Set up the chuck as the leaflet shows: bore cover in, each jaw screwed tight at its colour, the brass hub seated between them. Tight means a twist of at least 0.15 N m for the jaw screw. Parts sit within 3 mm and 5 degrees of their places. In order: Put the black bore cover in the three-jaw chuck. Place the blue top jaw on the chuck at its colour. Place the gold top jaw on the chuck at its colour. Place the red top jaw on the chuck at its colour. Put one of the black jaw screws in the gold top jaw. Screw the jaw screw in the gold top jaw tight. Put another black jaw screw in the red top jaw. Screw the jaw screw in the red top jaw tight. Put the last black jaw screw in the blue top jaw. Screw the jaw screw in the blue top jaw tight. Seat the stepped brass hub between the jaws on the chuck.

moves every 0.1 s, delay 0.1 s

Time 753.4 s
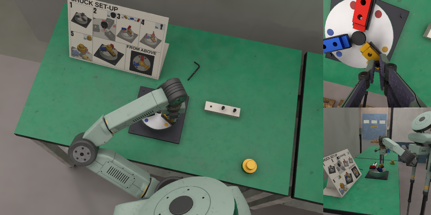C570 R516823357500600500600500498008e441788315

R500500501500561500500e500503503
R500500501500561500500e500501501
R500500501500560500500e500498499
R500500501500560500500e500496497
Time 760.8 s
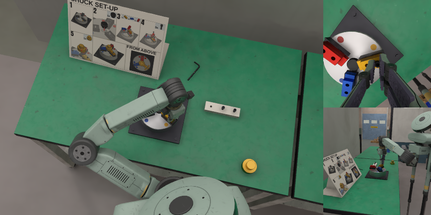C570 R516823357500600500542500409008e441789315

R500499500500560499500e500499499
R500499500501559500500e500500500
R500499500501561500500e500500500
R500499500500560500500e500498499
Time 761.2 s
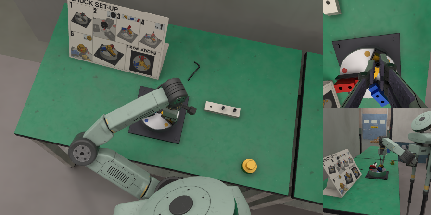C570 R517823357500600500455500411008e441789315

R500499500500559500500e501497499
R500499500500560500500e500499500
R500499500500560500500e500499500
R500499500500561500500e500498499
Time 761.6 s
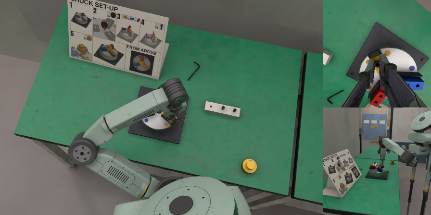C570 R517823357500600500402500479008e441788315

R500499500500555500515e500500500
R499499500500535500513
R500499500
hold
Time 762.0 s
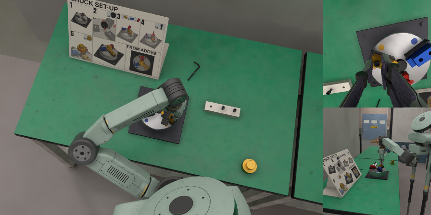C570 R516823357500600500409500542020e441789316

R501500500500496500500
R500500500500475500500
R500500500500453500500e502471478
R500500500500443500500e504471479
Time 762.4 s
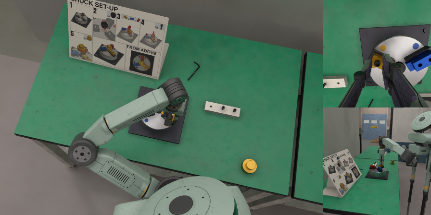C570 R517823357500600500402500519022e441787314

R500500501500439500500e503484488
R500500501500440500500e500496496
R499500501500439500500e499500499
R499500500500441500500e499502500
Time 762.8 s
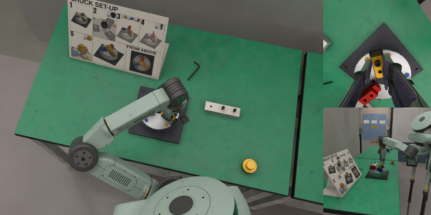C570 R517823357500600500423500436022e442779309

R499500500500439500500e499503501
R500500500500439500500e500499499
R500500500500440500500e500497497
R499500500500440500500e500499498
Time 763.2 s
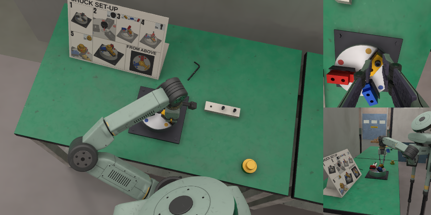C570 R516823357500600500502500400022e442779309

R499500500500441500500e500500499
R499500500500440500500e500501500
R500500499500440500500e499502501
R500500499500441500500e500502502
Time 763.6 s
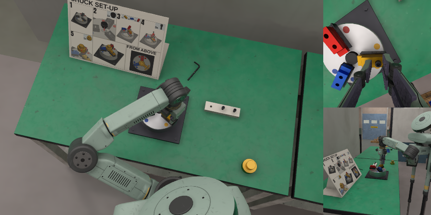C570 R516823357500600500579500438022e442779308

R500500499500439500500e500501501
R500500500500440500500e501496497
R500499500500440500500e502495497
R500500499500440500500e501498499
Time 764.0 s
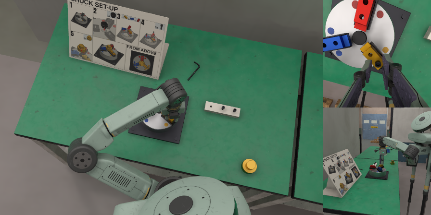C570 R516823357500600500598500522022e442779308

R500500499499439500500e500501501
R500500499499440500500e500502502
R501500500500441500500e500501501
R501500500500439500500e502492495
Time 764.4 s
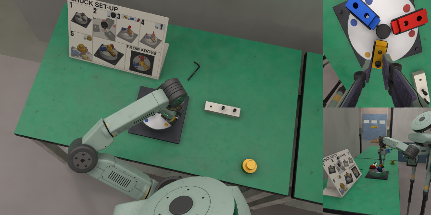C570 R516823356500600500544500590022e442779308

R501500500500445500478
R500500500500465500500
R500500500500487500500
hold
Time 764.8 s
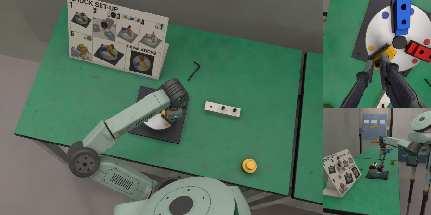C570 R516823357500600500481500598011e444772303

R500500500500500500500
Re499503502
hold
hold
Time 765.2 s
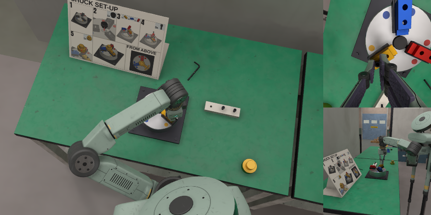C570 R517823357500600500480500598009e444772303

hold
hold
R499500500500525500500
R499500500500550500500
R499500500500560500500e491538526
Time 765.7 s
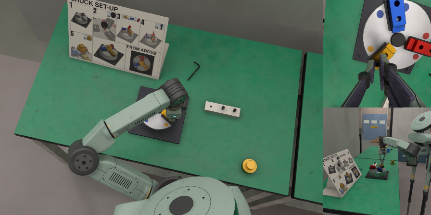C570 R517823357500600500506500600008e443775305

R499500500500558500500
R499500500500559500500e498521515
R499500500500561500500e499506504
R499500501500559500500e500502501
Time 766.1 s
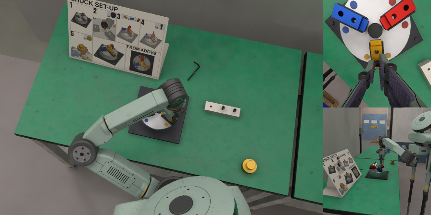C570 R516823357500600500581500559008e441788315

R499500501500559500500e500502501
R499500501500561500500e500500500
R499500501500560500500e500498499
R499500501500560500500e500497498
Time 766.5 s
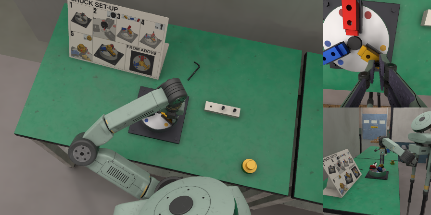C570 R516823357500600500597500474008e441789315

R499500501500560500500e500496497
R500500501500561500500e500500500
R500500501500561500500e500501501
R500500500500559500500e500500500
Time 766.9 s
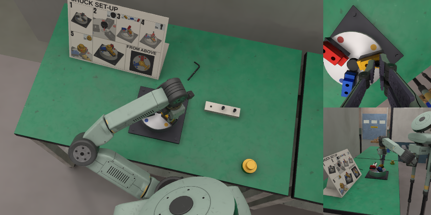C570 R516823357500600500541500409008e441788315

R500500500500559500500e500498499
R500500500500561500500e500500500
R500500500500560500500e500498499
R500500500500561500500e500498499
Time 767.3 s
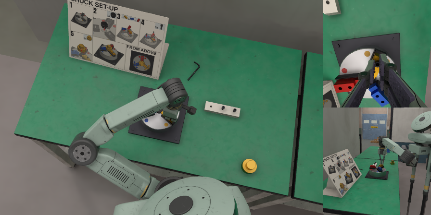C570 R517823357500600500456500410008e441788315

R500500500500561500500e499498498
R500500500500561500500e499501500
R500500500500561500500e499501500
R499500500500561500500e499500499
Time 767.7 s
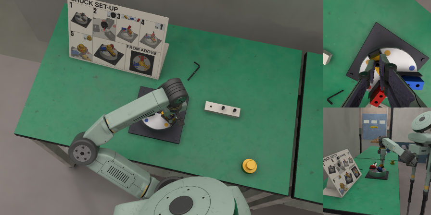C570 R517823357500600500402500478008e441788315

R499500500500556500514e499506503
R499500500500535500513
R500500500500512500500
hold
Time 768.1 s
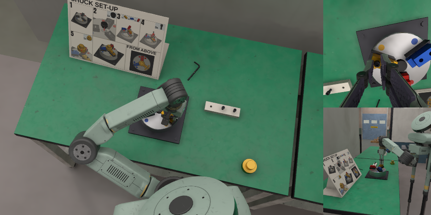C570 R516823357500600500409500541017e441791317

R500500500500496500500
R500500500500475500500e500484488
R500500500500453500500
R500499500500442500500
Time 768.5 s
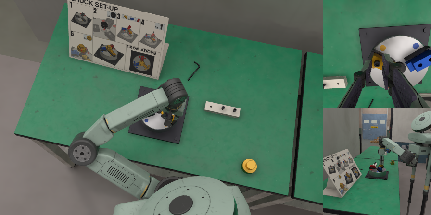C570 R517823357500600500402500519022e441788315

R500499501500440500500e503480485
R500500501500440499500e501494495
R500500501500440500500e498502500
R499500500500439500500e500499499
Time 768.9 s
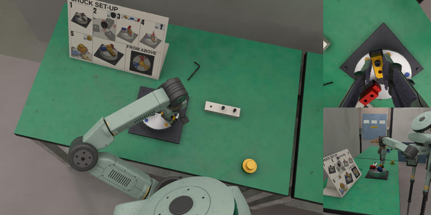C570 R517823357500600500423500436022e442779309

R499500500500440500500e500498497
R499500500500441500500e500499498
R500500500500440500500e500500499
R500500500500439500500e499501500
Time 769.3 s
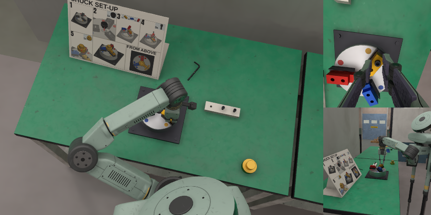C570 R516823357500600500501500400022e442779308

R499500500500439500500e499502501
R499500500500439500500e499504502
R500500500500439500500e501498498
R500500499500440500500e501495496
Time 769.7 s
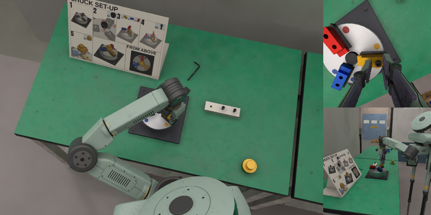C570 R516823357500600500579500438022e442780309

R500500499500440500500e501497497
R500500499500441500500e500500500
R500500499500440500500e500502502
R500500499499440500500e500502502
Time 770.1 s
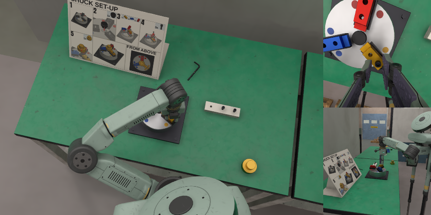C570 R516823357500600500597500522022e442779307

R500500500499440500500e500502502
R500500500500439500500e501500501
R501500500500440500500e501495497
R501500500500439500500e502494497
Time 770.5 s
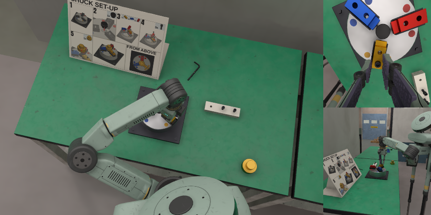C570 R516823357500600500544500590022e442779308

R501500500500444500478e504487492
R500500500500464500500
R500500499500487500500
R500500500
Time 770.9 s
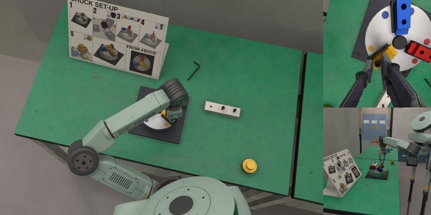C570 R516823357500600500481500598013e443774305

hold
hold
hold
hold
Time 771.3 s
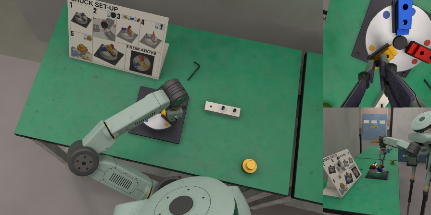C570 R517823357500600500480500598009e443774304

hold
hold
R499500500500524500500
R499500500500547500500e492531521
R499500500500556500500
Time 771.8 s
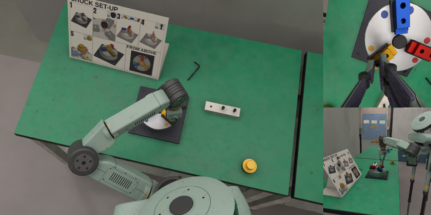C570 R517823357500600500494500600008e443776306

R499499500500557500500
R499499500500557500500e498518513
R499499500500556500500e500504503
R499499500500558500500e500497498
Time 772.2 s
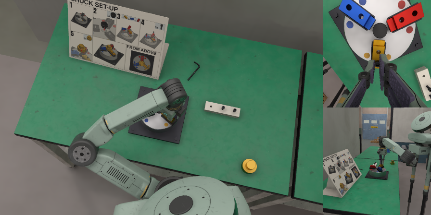C570 R516823357500600500570500572008e441789315

R499499501500558500500e500495496
R499499501500558500500e500500500
R499499501501557500500e500502501
R499499501501557500500e500498499
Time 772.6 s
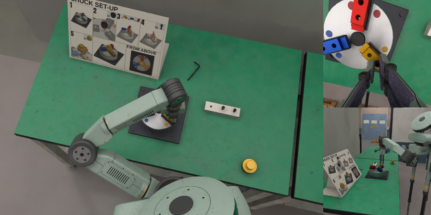C570 R516823357500600500600500495008e441788315

R500499501500556500500e500497499
R500499501500556500500e500498499
R500499501500558500500e500501501
R500499501500557500500e499501500
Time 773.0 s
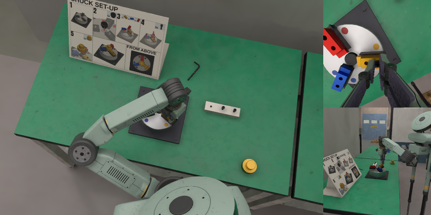C570 R516823357500600500562500422008e441788315

R500499500501558500500e500497498
R500499500501558500500e500498499
R500499500500556500500e500499500
R500499500500556500500e501501501
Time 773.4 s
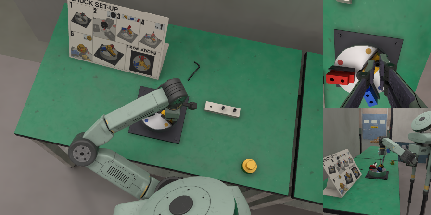C570 R517823357500600500481500402008e441788315

R500499500500557500500e500499499
R500499500500558500500e500497498
R500499500500557500500e500499500
R500499500500557500500e500501501
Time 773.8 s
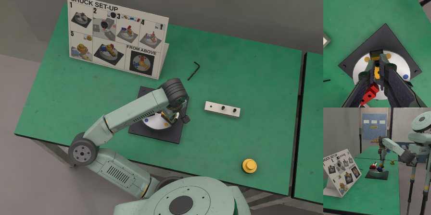C570 R517824357500600500414500449008e441788315

R500499500500558500500e500500500
R499499500501558500500e500499499
R499499500501558500500e500507505
R500499501501557500500
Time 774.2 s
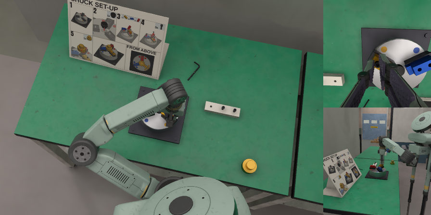C570 R517823356500600500405500530011e441788315

R501499501500554500500e501513511
R501499500500535500500e501499501
hold
hold
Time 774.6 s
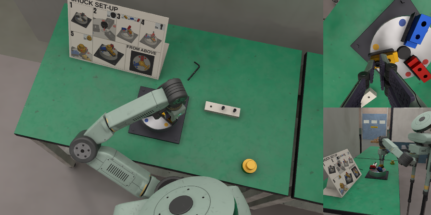C570 R517823356500600500446500584010e441793318

R500499500500501500500
hold
R500499500500501500515
hold
hold
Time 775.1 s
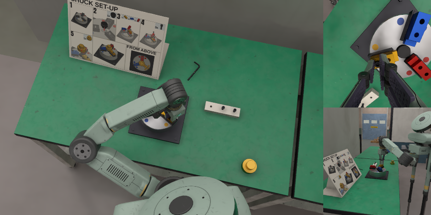C570 R516823356500600500448500586010e441793318

hold
hold
hold
R500499500
R500493500
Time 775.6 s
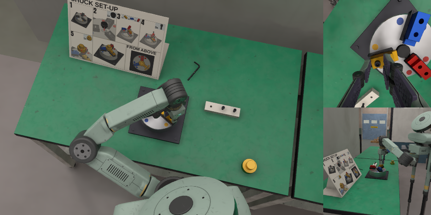C570 R517823356500600500449500586025e441793318

R502487501500497500500
R512488504500480500504
R524493507500462500500e516464500
R531497509500453500500e521461502
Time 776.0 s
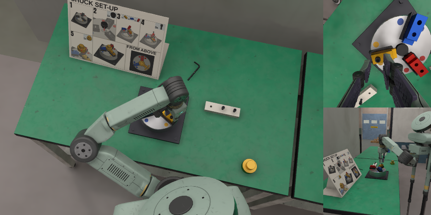C570 R519819357500600500439500579025e443788319

R533499510500448500500e523476514
R533501510500447500500e522493525
R533503511501447500500e522501530
R533505510501447500500e523504530
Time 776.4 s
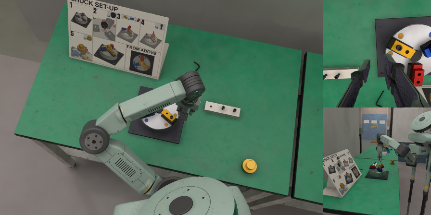C570 R532819361500600499402500518029e453777324

R533506510501447499500e523507529
R533508510500447499500e524506527
R533509510500448499505e525504525
R533510510501448500500e526504523
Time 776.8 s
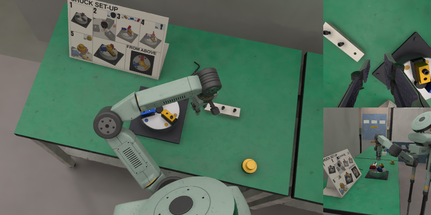C570 R546821366500600499418499442029e463779337

R534511510501446500503e528504522
R535513511500446500500e529505521
R535515510500448499500e529512523
R532520509501457499500e526512519
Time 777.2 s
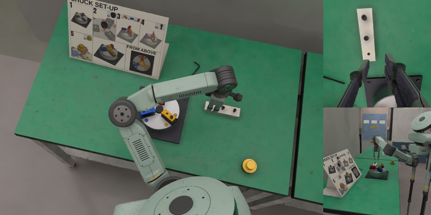C570 R561826370499600499482499402032e475781347

R526522508501470500500e521505512
R516515505501483500500
hold
R499500500500499499500
